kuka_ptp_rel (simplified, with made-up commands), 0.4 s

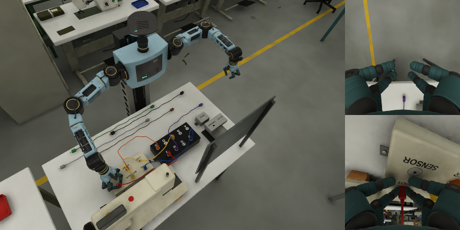R joints 79 81 -98 77 108 -44 -122, 529 -517 64, 47 15 -87, -33 94 -2, 20, tips 19 -19 108, 19 17 107, -19 10 128, -19 -11 128. L joints 67 98 -65 106 -97 93 6, 367 538 180, 0 19 -98, 100 -4 0, 24, tips 19 20 109, 19 -20 109, -19 -20 131, -19 20 131. Torso joints 682. Base. Camera 954 -541 1306, -41 38 -83, 61 79 6

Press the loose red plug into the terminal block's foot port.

R: PTP_REL {A1 0.31, A2 0.55, A3 0.26, A4 0.73, A5 -0.50, A6 -0.38, A7 0.46}
R: GRIP(20.7)
L: PTP_REL {A1 -0.01, A2 0.37, A3 -0.10, A4 0.23, A5 0.13, A6 -0.24, A7 -0.07}
L: GRIP(23.4)
